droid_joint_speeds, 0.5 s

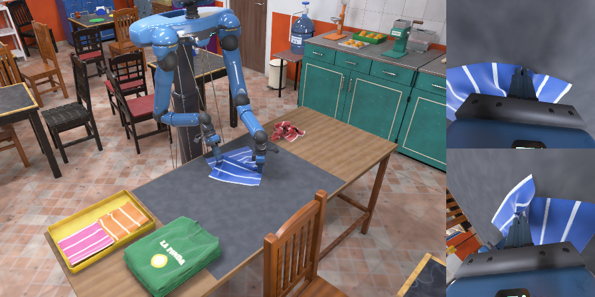R joints -19 -23 128 -12 -76 -67, 392 -155 893, 52 -4 -85, -85 6 -53, 3. L joints -24 31 55 0 -86 -112, 569 -4 814, 0 0 -100, 69 -72 0, 3. Torso joints 721. Base. Camera 1600 -1104 1981, -64 52 -56, 65 76 -3

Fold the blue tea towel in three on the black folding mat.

[0.10, 0.11, 0.00, 0.07, -0.16, -0.12, 0.98, 0.06, -0.24, 0.62, 0.03, -0.21, 0.22, 1.00, 0.000, 0.000, 0.000, 0.000]
